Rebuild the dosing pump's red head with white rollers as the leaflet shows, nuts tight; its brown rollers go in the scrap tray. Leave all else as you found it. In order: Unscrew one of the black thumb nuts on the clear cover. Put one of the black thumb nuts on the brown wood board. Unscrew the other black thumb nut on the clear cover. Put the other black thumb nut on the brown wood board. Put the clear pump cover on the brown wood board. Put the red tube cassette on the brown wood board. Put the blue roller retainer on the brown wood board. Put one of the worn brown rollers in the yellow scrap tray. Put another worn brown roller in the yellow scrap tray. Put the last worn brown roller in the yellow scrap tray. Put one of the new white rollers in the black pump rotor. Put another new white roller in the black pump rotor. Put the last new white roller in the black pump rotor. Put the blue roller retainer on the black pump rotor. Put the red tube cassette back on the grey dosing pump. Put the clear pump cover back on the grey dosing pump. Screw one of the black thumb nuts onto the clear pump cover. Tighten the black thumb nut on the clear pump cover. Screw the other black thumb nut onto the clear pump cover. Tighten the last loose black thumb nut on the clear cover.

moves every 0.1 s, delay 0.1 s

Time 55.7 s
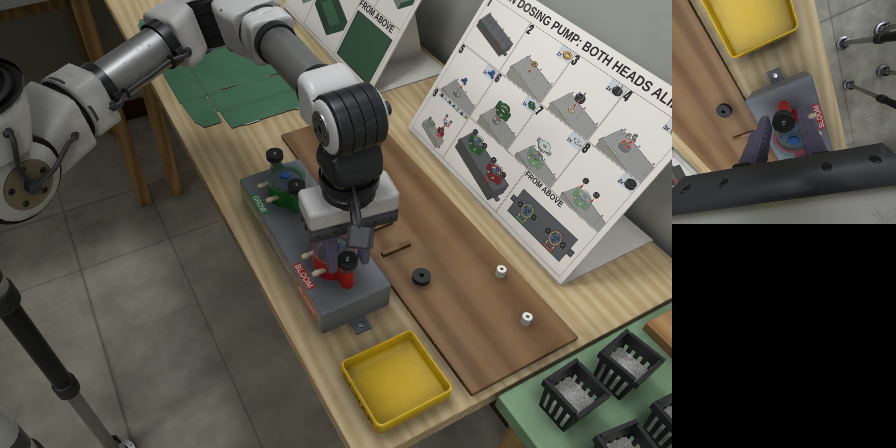C547 R504649375501600500403501478034e455600451

R500500500500555500500
R500500500500555500500
R500500500500555500500e500495499
R501500499500555500500e500492499
R501500500500554500500
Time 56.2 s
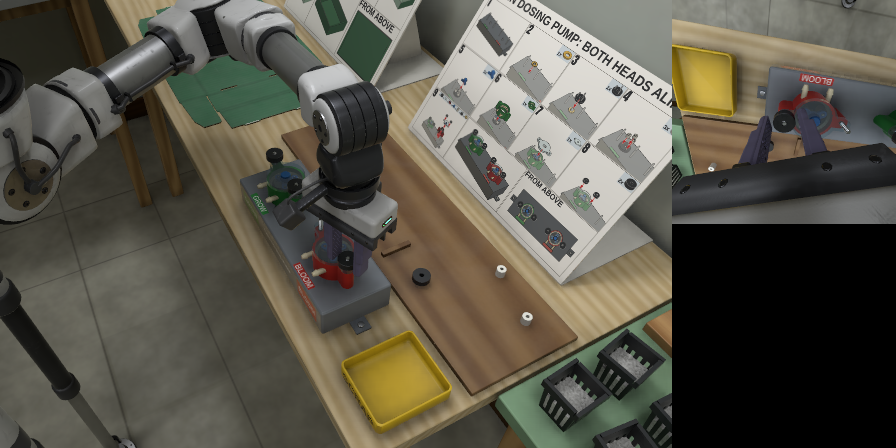C547 R503649374500600499432501573034e456604451

R500501500500555500500
R499500500500555500500
R499500500500555500500e498492501
R500500500501555500500
R500500500500554499500
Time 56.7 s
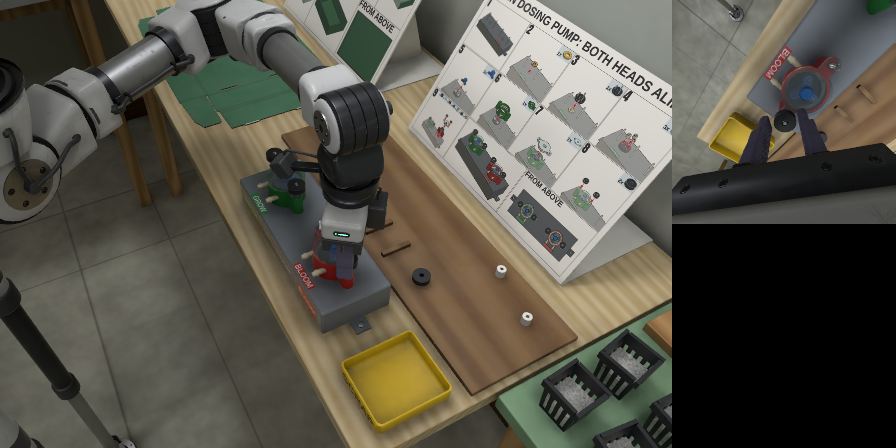C547 R503649375499600499528501596034e456604451

R500501500500551500466
R500501500500533500500
R500500500500513500500
R500500500500503500500
hold
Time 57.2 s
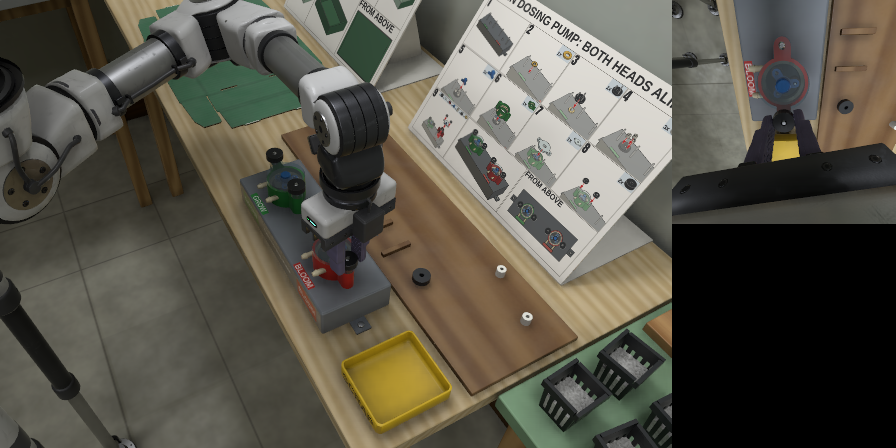C547 R503649375499600500578501562025e456605451

hold
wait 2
R499499500500477500500
R499499500500454500500
R499499500500445500500
R499499500500444500500
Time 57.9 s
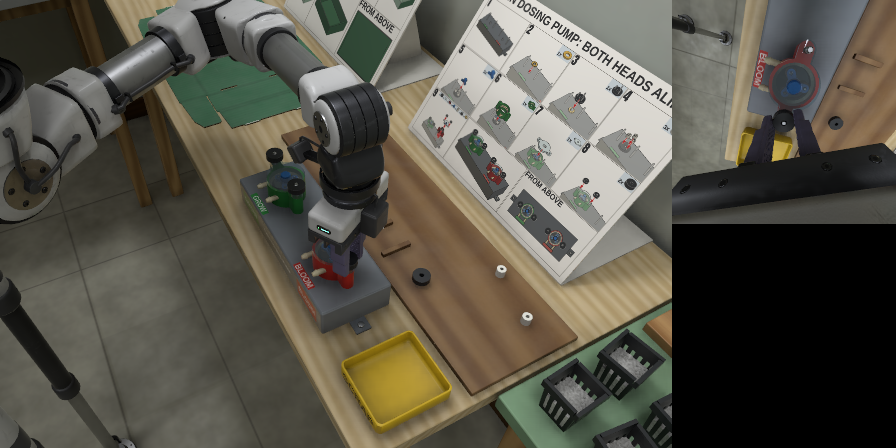C547 R503649375499600499545501589025e456604451

R499499500500444500500
R499499501500444500500
R499499501500444500500
R499499501500444500500
R499500500500443500500
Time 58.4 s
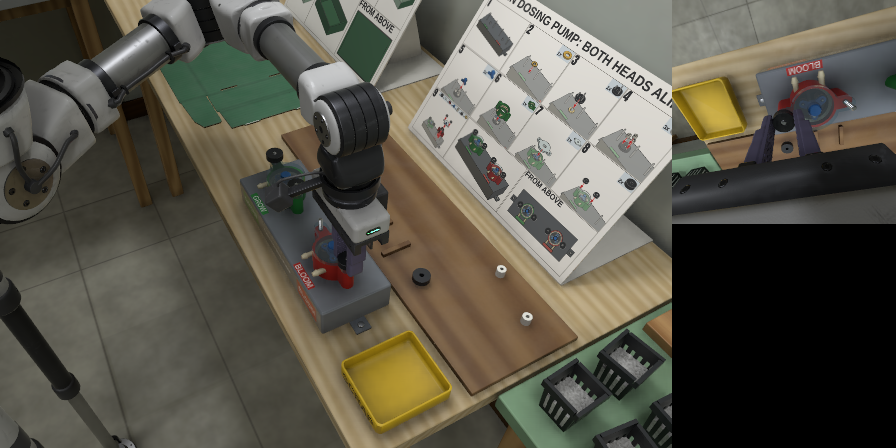C547 R503649375500600499446501584025e455598451

R498500500500443500500
R499500500500444500500
R499499500500444500500
R498499500500444500500
R498499500500445500500
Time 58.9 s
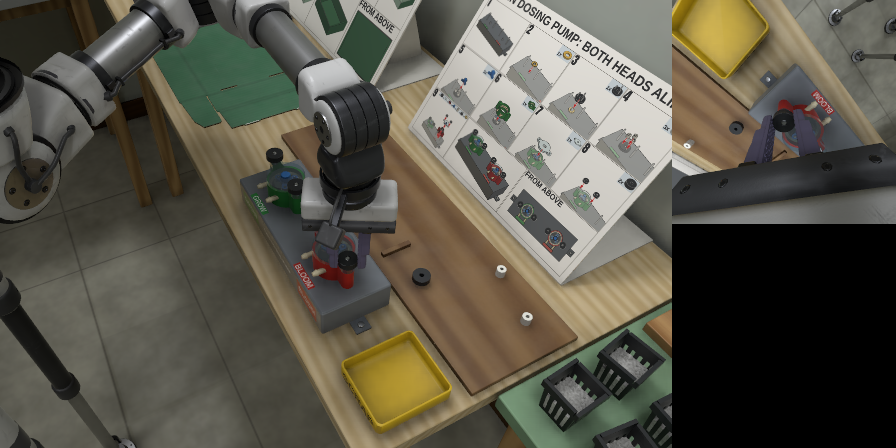C547 R504649375501600500400501494025e453590451

R498499500500445500500
R499499499500444500500
R499499499500444500500e497487497
R499499499500445500500e499499500
R499499499500445500500
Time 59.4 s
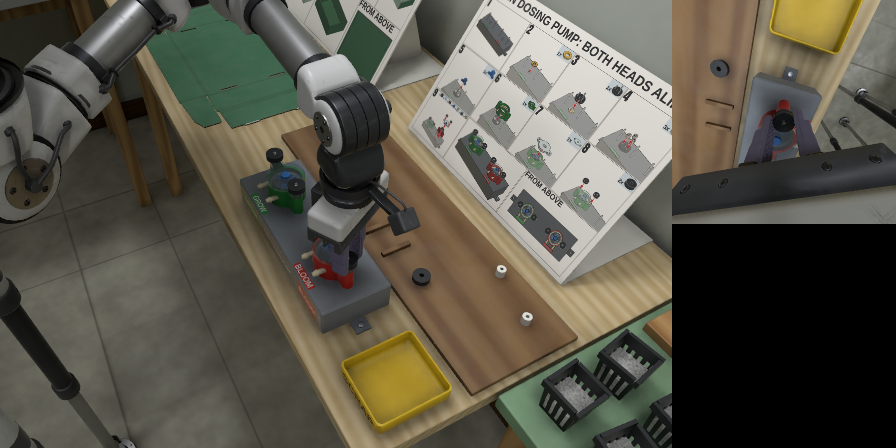C547 R503649376501600500454501411025e452582449

R499499499500444500500e500499500
R499499499500444500500e501503501
R499500499500445500500
R499499499500445500500e501502500
R499499500500444500500e501504500
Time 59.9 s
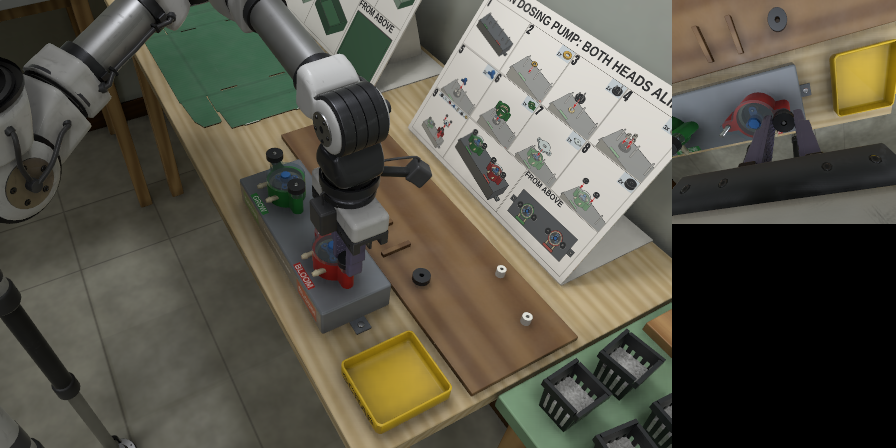C547 R503649375500600501553501415025e451581449

R499499499500444500500e500498499
R499499499500444500500e501502500
R499499499500445500500
R499499500500449500515
R499499500500468500509e498492498
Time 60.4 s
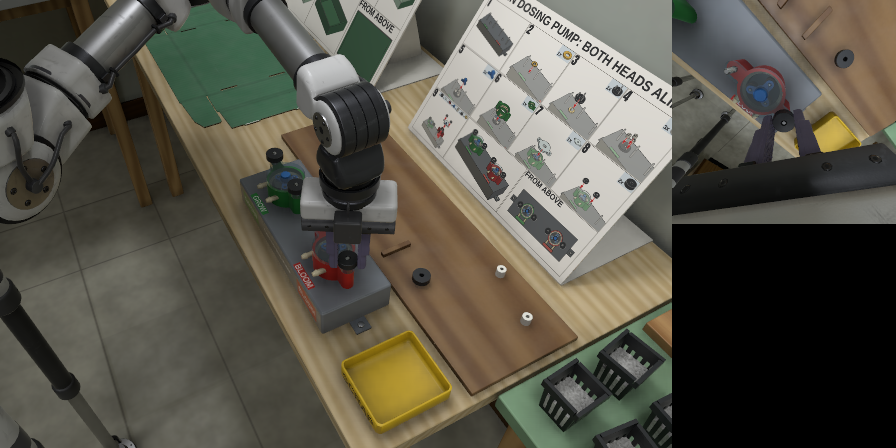C547 R503649375499600501600501503025e452582449

R499499500500488500500
hold
hold
hold
R500500500500504500500
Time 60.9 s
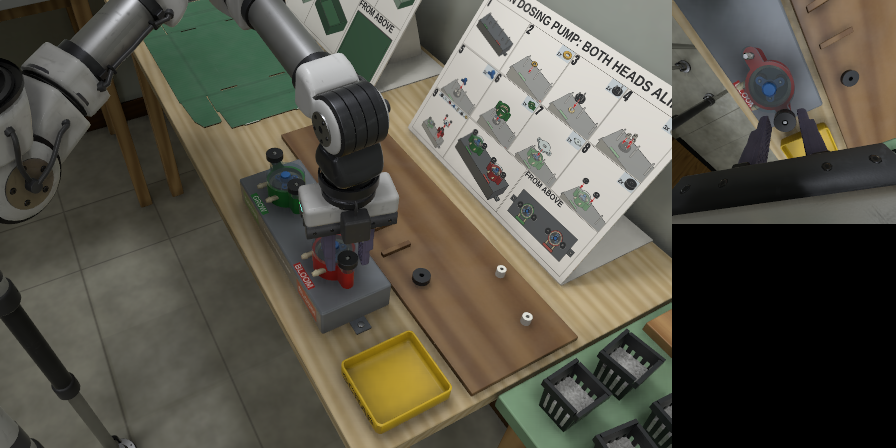C547 R502649375499600501598501522034e451579448

R500500500500523500500
R500500499500544500500
R500501500500553500500
R500501500500554500500
R500500500500555500500e504520504
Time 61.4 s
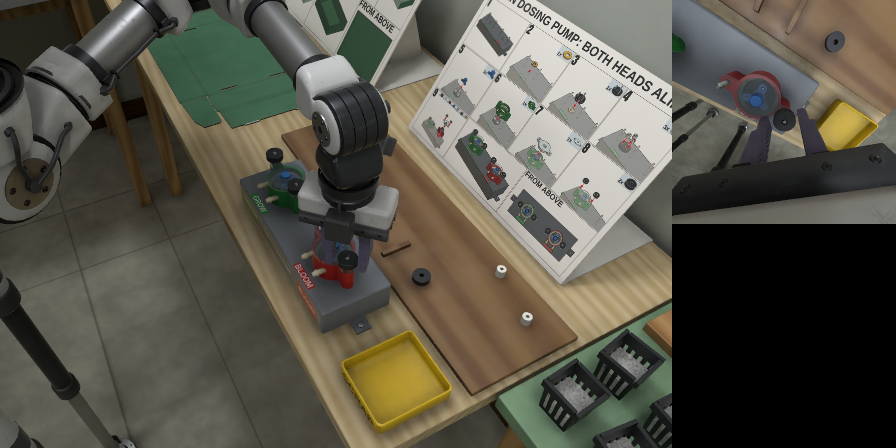C547 R503649375500600501591501459034e452584449

R501500499500555500500
R501500500500555500500
R500500500500555500500
R499500500500555500500
R500500500500555500500
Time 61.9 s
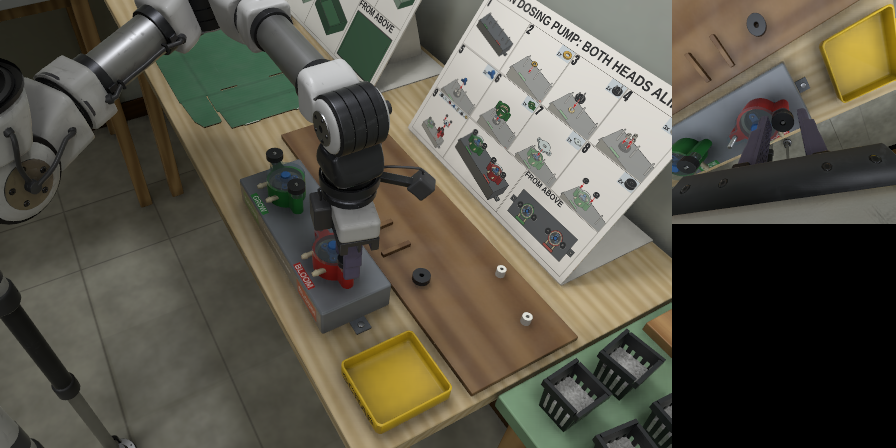C547 R503649375500600501510501401034e454593451

R500500500500554500500
R500500500500554500500
R500500500500555500500e503513500
R500500500500555500500
R500500500500555500500
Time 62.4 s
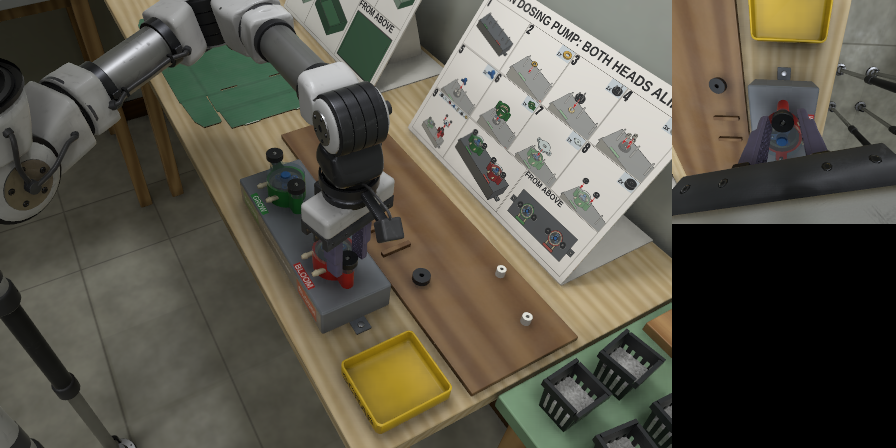C547 R503649375501600500420501441034e455599451

R500500501500555500500
R500500500500555500500
R500500500500555500500
R500500500500555500500e499494500
R500501500500554500500
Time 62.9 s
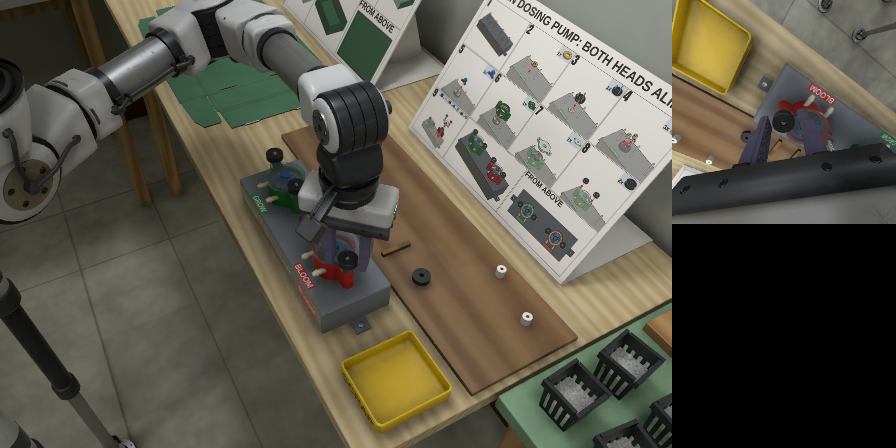C547 R503649375500600499408501539034e456604451

R500500500500554500500
R500500500500555500500
R500500500500555500500e501502499
R500500500500555500500e498491501
R500500500500555500500
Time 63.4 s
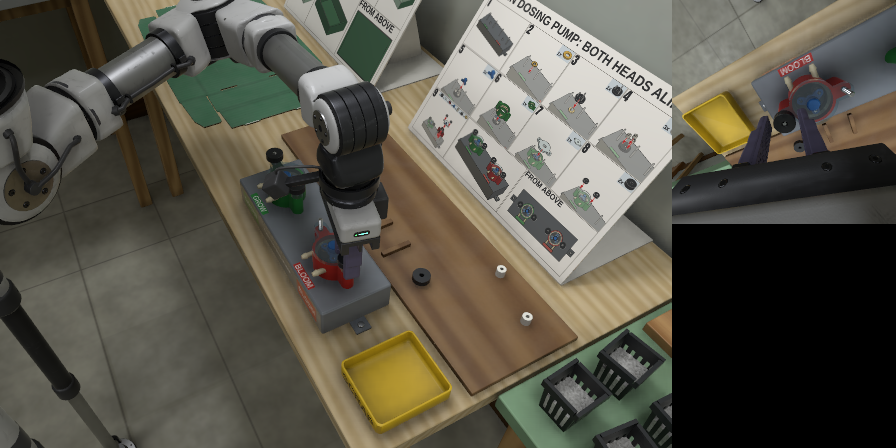C547 R503649374499600499487501599034e456604451

R500500500500555500500
R500500500500555500500
R500500500500551500484
R500500500500533500500
R500500500500513500500
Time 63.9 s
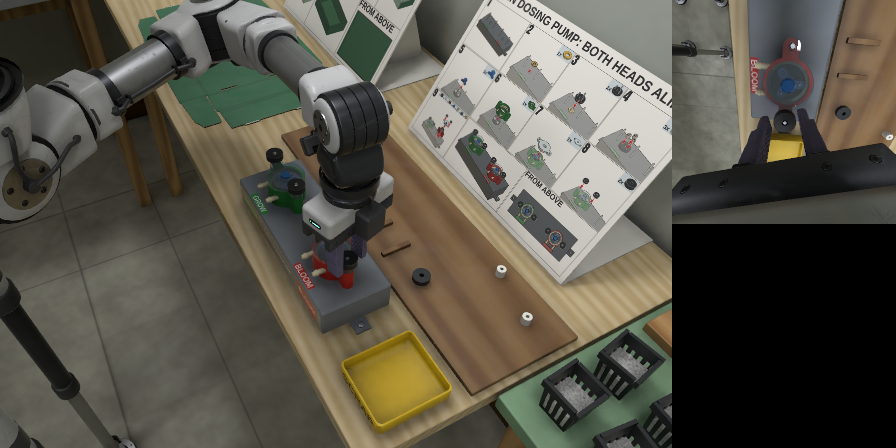C547 R503649375499600500575501567034e457606451

hold
R499500500
R499500500500500500500
hold
hold
R499500500500500500490
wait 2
R499500500500476500500
R499500500500453500500
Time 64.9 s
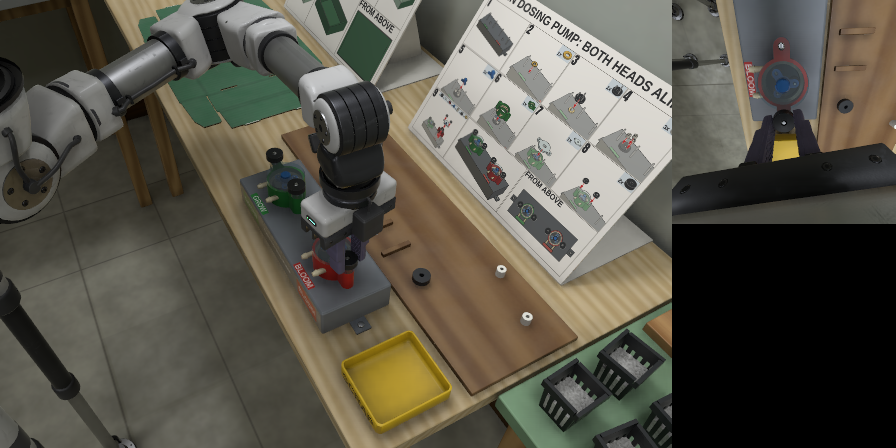C547 R503649375499600500578501562025e457606451

R499500500500445500500
R499500500500445500500
R499500500500444500500
R499500501500444500500
R499500501500444500500
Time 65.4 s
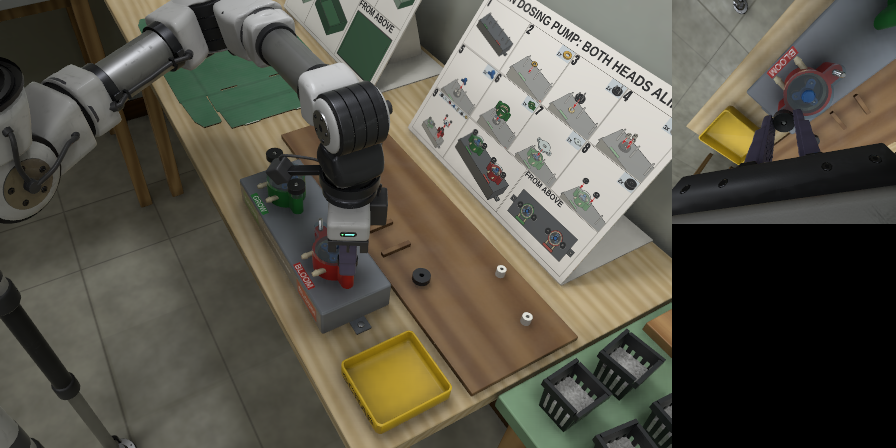C547 R503649375499600499494501600025e456601451

R499500501500444500500
R499500501500444500500
R499500501500444500500
R499500501500444500500
R499500501500445500500
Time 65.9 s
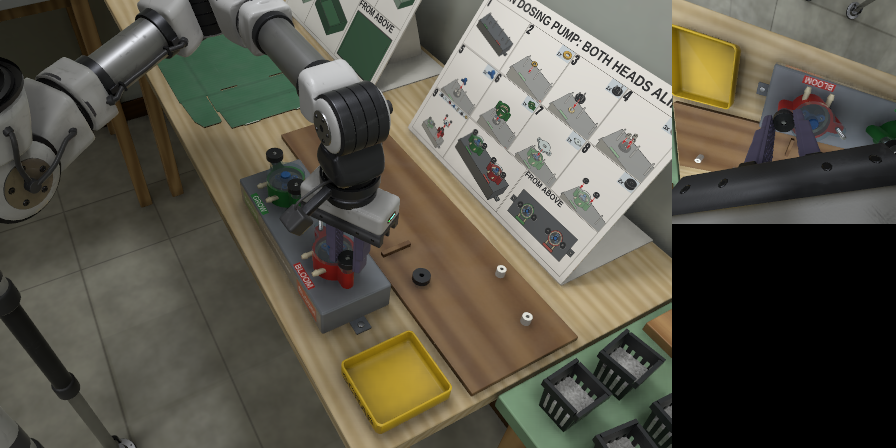C547 R504649375500600499411501545025e454594451

R499500501500444500500
R499500501500444500500
R499500501500444500500
R499499501500444500500e496487498
R499499500500444500500
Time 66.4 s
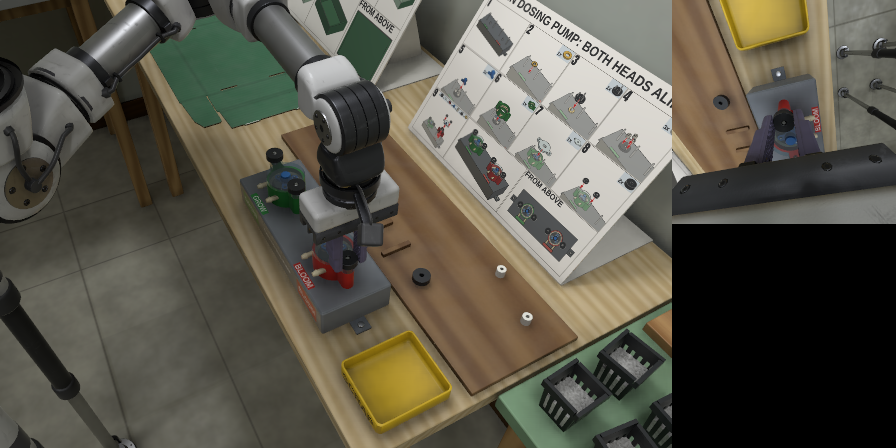C547 R504649375501600500416501446025e452586450

R499500500500444500500e497488497
R499500500500444500500e499500501
R499500501500444500500
R499500500500445500500e500500500
R499500500500445500500e500504502
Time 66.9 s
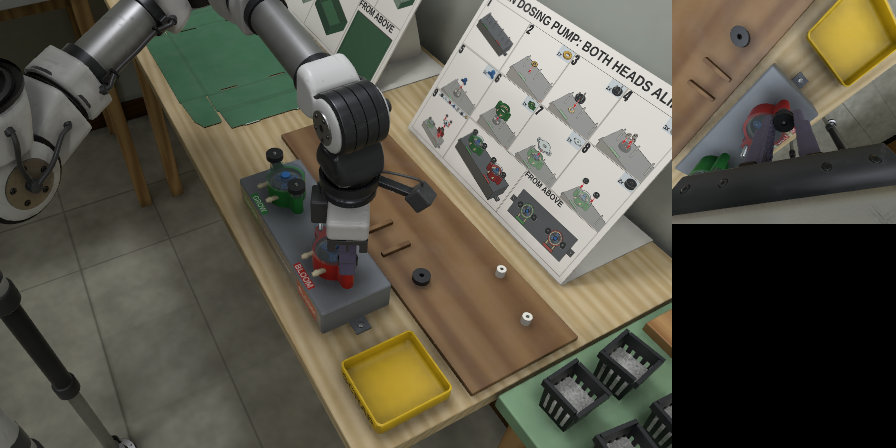C547 R503649376501600501504501400025e452582449

R499500500500444500500
R499500500500444500500e500502501
R499500500500444500500e500504502
R499500499500444500500
R499500499500445500500
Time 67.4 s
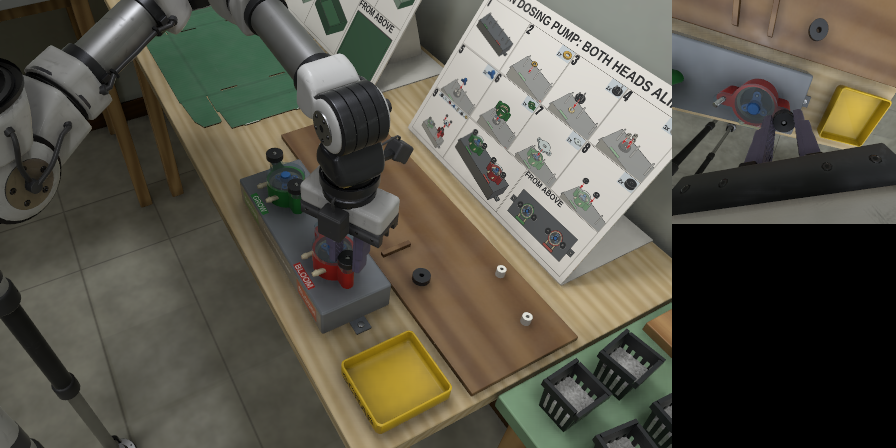C547 R503649375500600501588501453025e452583449

R499500500500449500515
R499500500500468500509
R499500500500488500500
hold
hold
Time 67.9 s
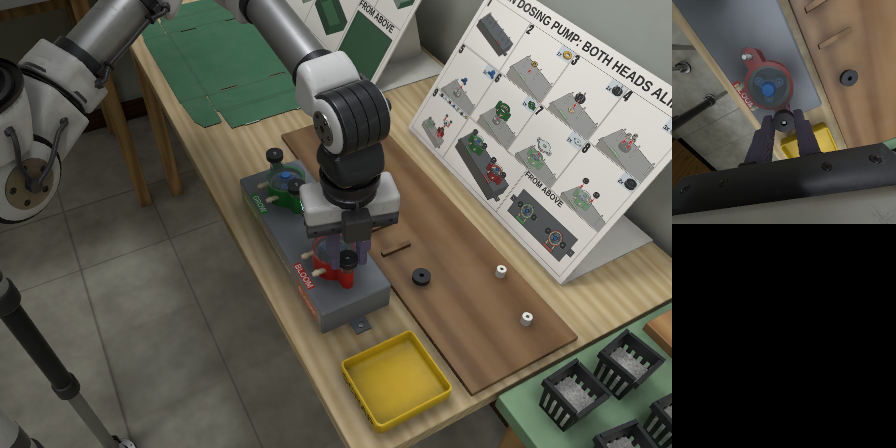C547 R503649375499600501598501522032e450576447

hold
R500500500500504500500
R500500500500523500500
R500500500500544500500e503517506
R501500500500553500500
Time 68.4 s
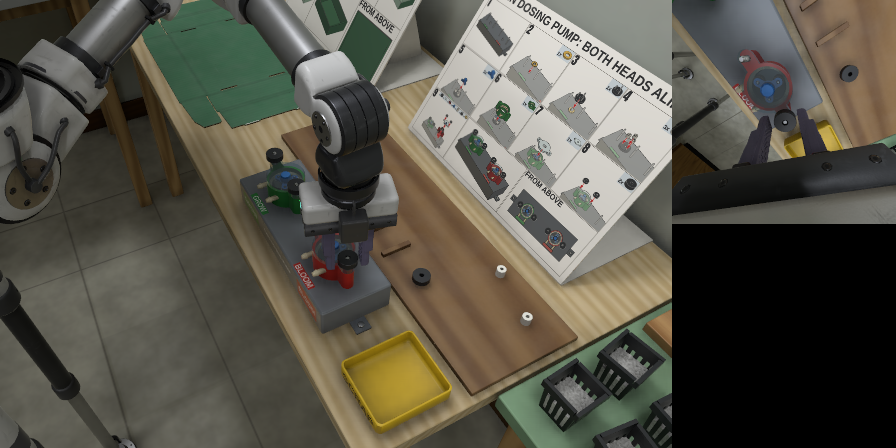C547 R502649375499600501600501508034e451577447

R501500500500554500500
R500500501500555500500
R500500500500555500500
R500500500500555500500e504518503
R500500500500555500500
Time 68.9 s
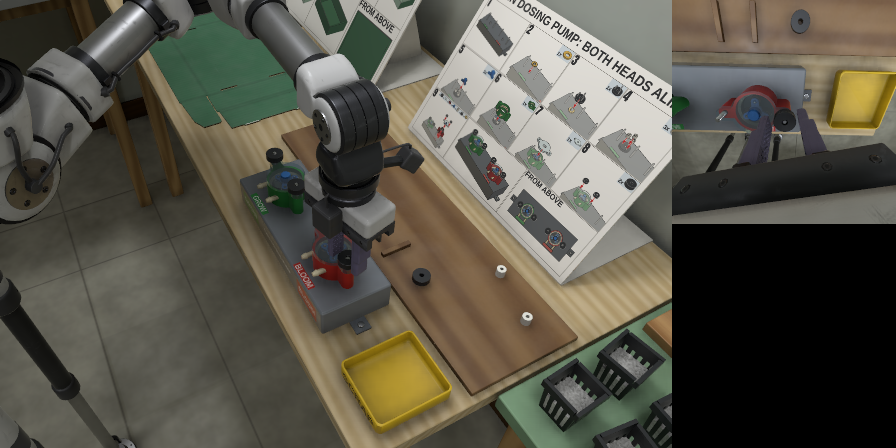C547 R503648376500600501558501419034e452586450

R500500500500555500500
R500500500500555500500
R500500500500555500500
R500500499500554500500
R499500500500554500500
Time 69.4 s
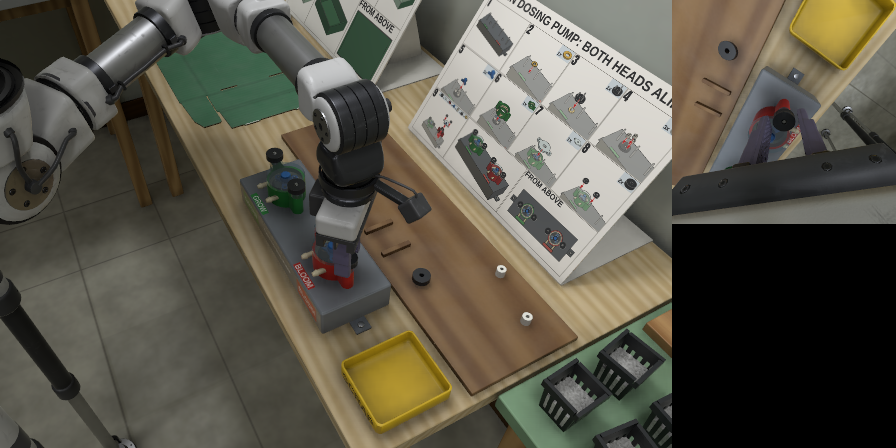C547 R503648376501600500459501409034e454595451

R499500500500555500500e503516501
R500500500500555500500
R500501500500555500500
R500501500500555500500
R500500500500555500500
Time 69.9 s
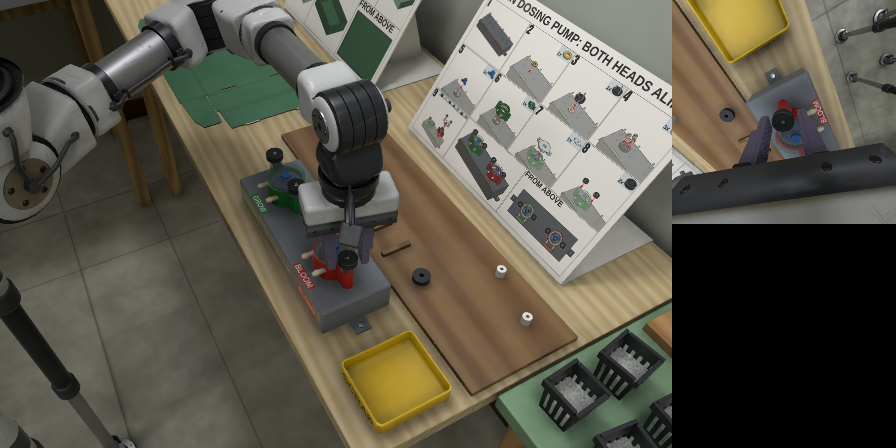C547 R503649375501600499401501488034e455602451

R500499500500554500500
R500500500500554500500e499494500
R500500500500555500500
R500500501500555500500
R500500500500555500500
